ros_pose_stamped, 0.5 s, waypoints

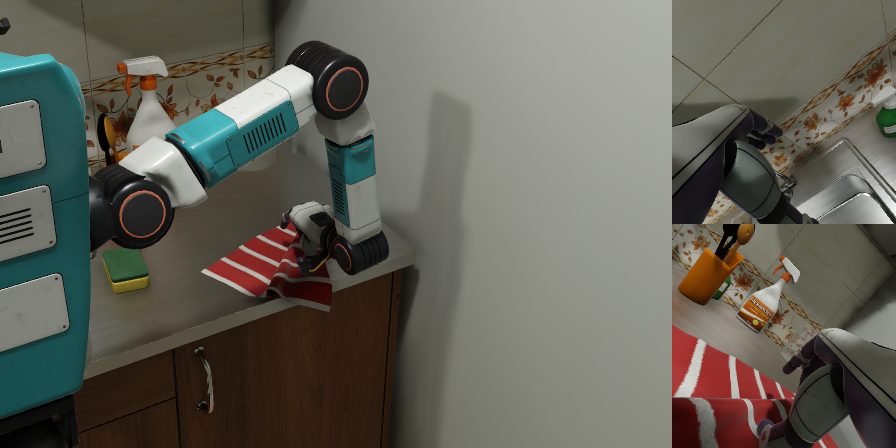R 261 -576 37, 58 0 -82, 82 0 58, 35, tips 15 10 122, 15 85 122, 6 36 87, -9 31 78, -18 32 70. L 563 -97 309, 0 0 -100, -100 0 0, 93, tips 15 10 122, 21 -103 119, 4 -105 123, -13 -106 119, -28 -102 98. Camera -1085 204 1086, 70 -46 -54, -53 -85 3
right_pose: {position: {x: 0.2612, y: -0.5755, z: 0.0366}, orientation: {x: 0.674, y: 0.674, z: 0.214, w: 0.213}}
right_gripper: {position: 0.0354}
right_thumb: {thumb_x: 0.0150, thumb_y: 0.0101, thumb_z: 0.1218}
right_index: {index_x: 0.0155, index_y: 0.0846, index_z: 0.1222}
right_middle: {middle_x: 0.0065, middle_y: 0.0365, middle_z: 0.0868}
right_ring: {ring_x: -0.0085, ring_y: 0.0312, ring_z: 0.0780}
right_little: {little_x: -0.0183, little_y: 0.0323, little_z: 0.0701}
left_pose: {position: {x: 0.5628, y: -0.0971, z: 0.3092}, orientation: {x: 0.707, y: -0.707, z: 0.000, w: 0.000}}
left_gripper: {position: 0.0931}
left_thumb: {thumb_x: 0.0150, thumb_y: 0.0097, thumb_z: 0.1220}
left_index: {index_x: 0.0212, index_y: -0.1034, index_z: 0.1190}
left_middle: {middle_x: 0.0040, middle_y: -0.1050, middle_z: 0.1229}
left_ring: {ring_x: -0.0125, ring_y: -0.1056, ring_z: 0.1194}
left_little: {little_x: -0.0284, little_y: -0.1015, little_z: 0.0984}

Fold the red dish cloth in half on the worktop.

right_pose: {position: {x: 0.2780, y: -0.5758, z: 0.0326}, orientation: {x: 0.675, y: 0.674, z: 0.213, w: 0.213}}
right_gripper: {position: 0.0371}
right_thumb: {thumb_x: 0.0150, thumb_y: 0.0082, thumb_z: 0.1224}
right_middle: {middle_x: 0.0065, middle_y: 0.0357, middle_z: 0.0867}
right_ring: {ring_x: -0.0090, ring_y: 0.0314, ring_z: 0.0772}
right_little: {little_x: -0.0175, little_y: 0.0329, little_z: 0.0703}
left_pose: {position: {x: 0.5628, y: -0.0972, z: 0.3092}, orientation: {x: 0.707, y: -0.707, z: 0.000, w: 0.000}}
